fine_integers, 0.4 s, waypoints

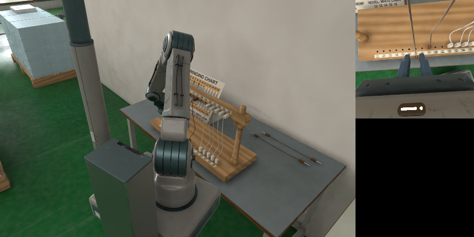R 507 325 226, 53 -14 -84, -25 -97 0, 20. Base. Camera -422 -363 977, 68 49 -55, 58 -81 0
50733,32512,22582,29223,-3707,8622,2001,0,0,0

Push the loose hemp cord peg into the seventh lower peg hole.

48850,33008,7406,25965,-3350,14916,2001,1,1,-1
